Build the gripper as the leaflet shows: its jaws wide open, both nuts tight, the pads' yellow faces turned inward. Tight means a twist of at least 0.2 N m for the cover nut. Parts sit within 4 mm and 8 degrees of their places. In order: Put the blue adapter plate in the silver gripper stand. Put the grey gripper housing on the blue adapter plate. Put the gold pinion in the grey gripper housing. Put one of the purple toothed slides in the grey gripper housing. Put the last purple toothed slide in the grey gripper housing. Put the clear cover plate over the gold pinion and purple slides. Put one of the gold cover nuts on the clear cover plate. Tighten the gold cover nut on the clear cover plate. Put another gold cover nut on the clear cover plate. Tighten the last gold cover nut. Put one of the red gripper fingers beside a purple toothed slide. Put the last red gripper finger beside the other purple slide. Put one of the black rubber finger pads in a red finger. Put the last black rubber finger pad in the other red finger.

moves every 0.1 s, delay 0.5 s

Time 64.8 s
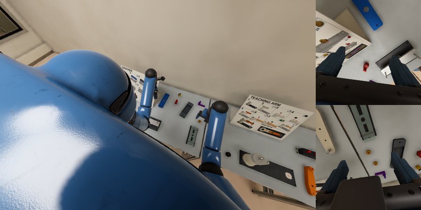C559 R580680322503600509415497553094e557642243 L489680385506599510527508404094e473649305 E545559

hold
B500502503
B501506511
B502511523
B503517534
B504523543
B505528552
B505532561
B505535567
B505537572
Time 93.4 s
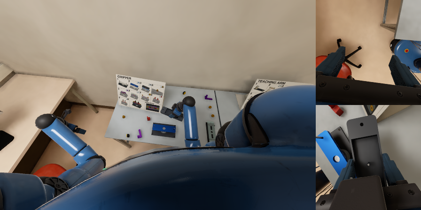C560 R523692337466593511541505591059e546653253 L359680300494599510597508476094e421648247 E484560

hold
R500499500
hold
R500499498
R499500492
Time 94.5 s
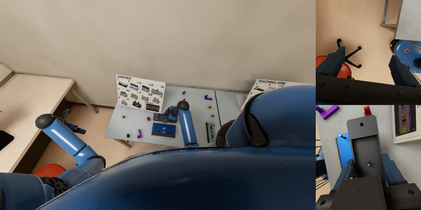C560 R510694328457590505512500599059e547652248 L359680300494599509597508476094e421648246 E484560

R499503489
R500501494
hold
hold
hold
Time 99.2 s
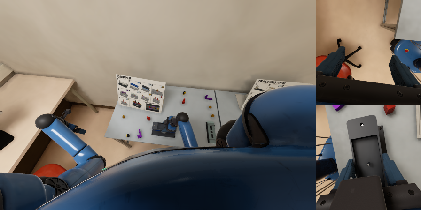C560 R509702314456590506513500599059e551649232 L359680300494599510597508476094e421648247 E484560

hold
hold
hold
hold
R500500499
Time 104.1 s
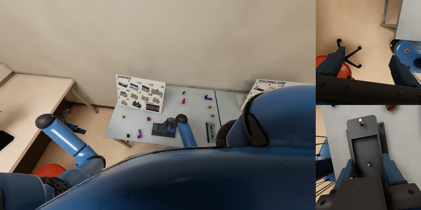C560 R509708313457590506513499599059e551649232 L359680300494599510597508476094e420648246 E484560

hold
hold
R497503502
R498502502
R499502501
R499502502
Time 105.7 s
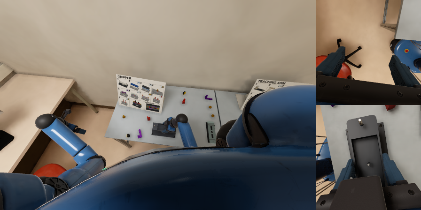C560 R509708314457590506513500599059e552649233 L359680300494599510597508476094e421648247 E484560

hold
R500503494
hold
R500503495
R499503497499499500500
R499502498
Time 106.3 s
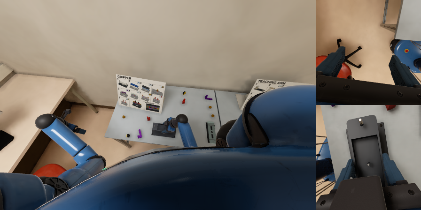C560 R509708313457590506513499599059e552649232 L359680300494599509597508476094e421648246 E484560

R500502500
R500503501
R500503501500501500500
R500502501500503500500
hold
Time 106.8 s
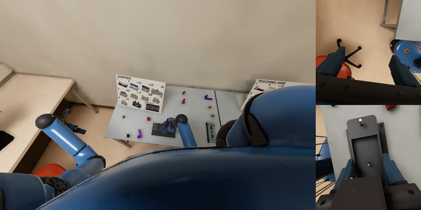C560 R509708313457590506513499599059e551649232 L359680300494599509597508476094e420648246 E484560

R500502501
R499502501
R499502502
R498502503
hold
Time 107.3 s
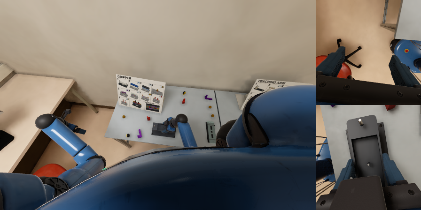C560 R509708314457590506513500599059e551649233 L359680300494599510597508476094e421648247 E484560

R498502504
R498502506
hold
R498502507
R499502505500501500500
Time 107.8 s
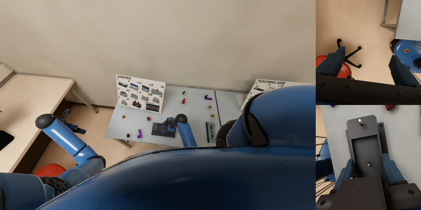C560 R508708314457590506513500599059e551649233 L359679300494599510597508476094e420648247 E484560

R500502503500500500500
R501503502500499500500
R501504502501498500500
hold
R500505501501499500500
hold
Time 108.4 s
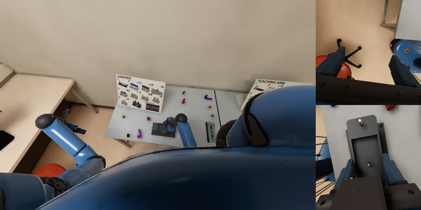C560 R509708315457590506513500599059e551649234 L359679300494599510597508476094e420648247 E484560

R500503500
hold
R501502500
hold
hold
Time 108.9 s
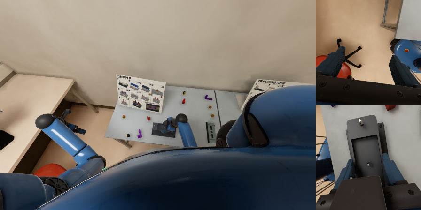C560 R509708314457590506513499599059e551649233 L359680300494599510597508476094e421648247 E484560

R500501498500500500500
R500500499
R500499501
R499498502
R498500502
R499501502
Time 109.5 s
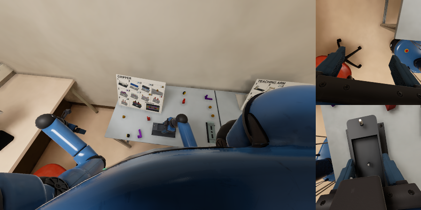C560 R509708314457590506512499599059e552649233 L359680300494599510597508476094e421648247 E484560

R499502502
R499503502
R499503504
R499502505
R499502506
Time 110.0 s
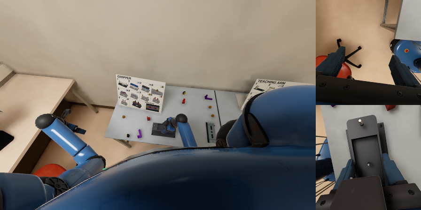C560 R509708314457590506513499599059e551649233 L359679300494599510597508476094e420648247 E484560

R500502507
hold
R500502505501501500500
R500502503501502500500
R500501501
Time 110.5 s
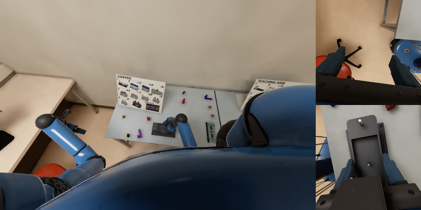C560 R509708315457590506513500599059e551649234 L359680300494599510597508476094e420648248 E484560

R500502500500501500500
R501502499500499500500
R501502498500496500500
R500502498500495500500
R500502498500496500500
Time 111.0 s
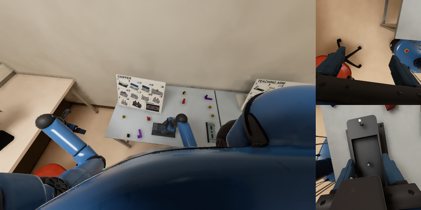C560 R509708314457590506513499599059e551649233 L359680300494599510597508476094e421648247 E484560

R500502498500497500500
R501502499
R502502498
R503502498
R504502498
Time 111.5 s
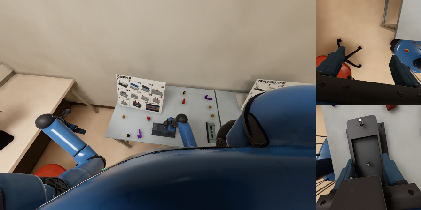C560 R509708314456590506512499599059e551649233 L359680300494599510597508476094e421648247 E484560

hold
R505503497
R506503496500498499500
R504503497500503499500
R502502497500505499500
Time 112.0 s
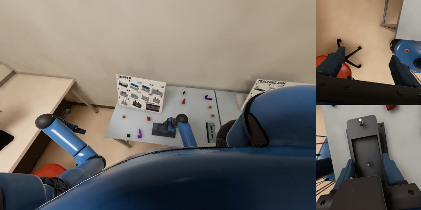C560 R510708314456590506512499599059e552649232 L360680300495599510597508476094e421648247 E484560

R501503498
R500503499500501499500
R499503499500496499500
R499502499500491499500
R499502499500491499500
R499502500500494499500
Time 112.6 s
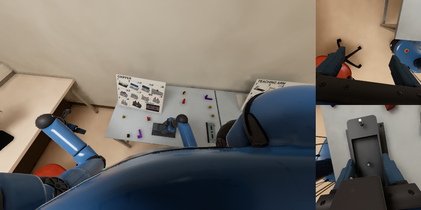C560 R509708313456590507513499599059e551649231 L359680300494599509597508476094e421648246 E484560

R499503499500498499500
R499502498501499499500
hold
R497503498
hold
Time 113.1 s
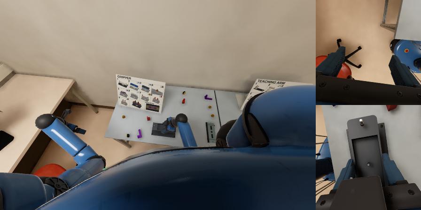C560 R509708314456590505511500599059e551649233 L359680300494599510597508476094e421648247 E484560

R497502498
hold
R496502497
R495503497
R496503498500499500500
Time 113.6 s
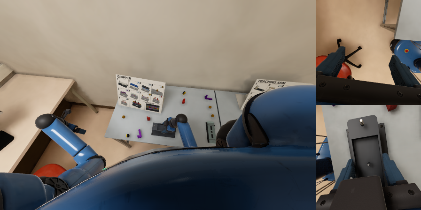C560 R508708314457590506511499599059e551649232 L359679300494599510597508476094e420648247 E484560

R498503499499499500500
R499504499499500501500
R499504499499501501500
R499505499
R499505499499501500500
R500506499499501499500
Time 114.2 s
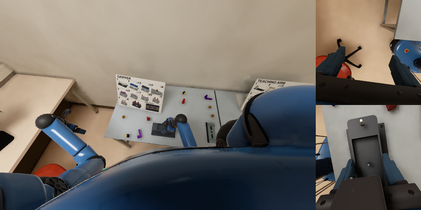C560 R508708314457590506511499599059e551649232 L359679300494599510597508476094e420648247 E484560

R500505499
R500504499
R500503499
hold
hold
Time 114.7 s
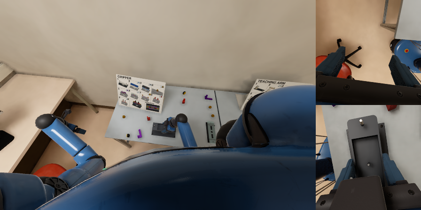C560 R509708314457590505511500599059e551649233 L359680300494599510597508476094e420648247 E484560

R501502500
hold
R500502499
R500501499
R499499499499502499500
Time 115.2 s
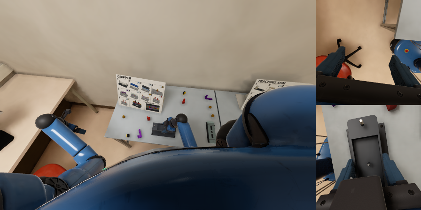C560 R509708314457590505511500599059e551649233 L359680300494599510597508476094e421648247 E484560

hold
R500501499
R500502499
R499503499
R499503498
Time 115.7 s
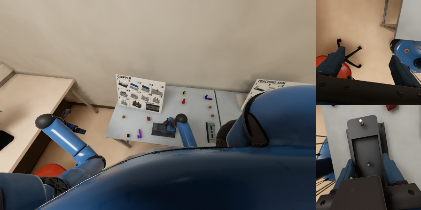C560 R509708314457590505512500599059e551649233 L359680300494599510597508476094e420648247 E484560

hold
hold
R498502497
R497502497
hold
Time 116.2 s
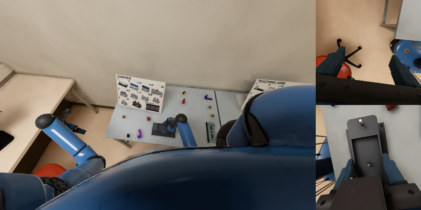C560 R509708314457590506512500599059e551649233 L359680300494599510597508476094e420648247 E484560

R498503497499500500500
R499503497499498500500
R500503498499495500500
R501502499499495500500
R501502499500497500500
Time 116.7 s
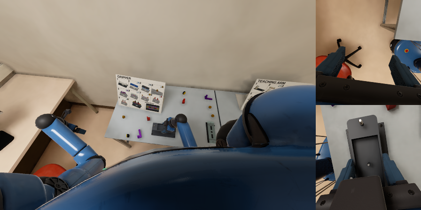C560 R508708313457590506512499599059e551649232 L359679300494599509597508476094e420648246 E484560

R501503500500502500500
R501503500500507500500
R501502500500508500500
R501502501499506500500
R500502501
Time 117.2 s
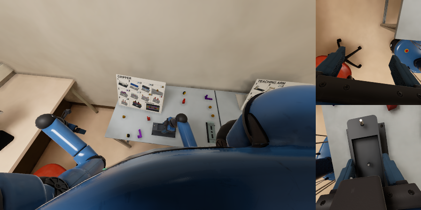C560 R509708314457590505511500599059e552649233 L359680300494599510597508476094e421648247 E484560

R501502502
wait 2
R502503503
hold
R502502504
R503502504
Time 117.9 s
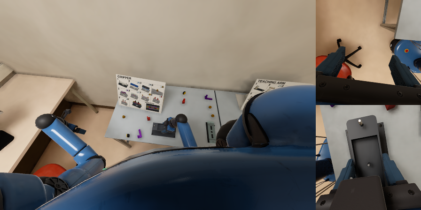C560 R509708314457590506514500599059e552649233 L359680300494599510597508476094e421648247 E484560

R504502503
R504502504
hold
R503502504
hold
hold
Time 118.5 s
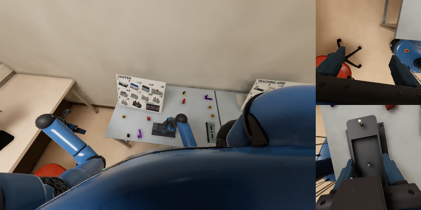C560 R509708314457590506514500599059e552649233 L359680300495599510597508476094e421648247 E484560

hold
R501500501500500500500
hold
hold
hold
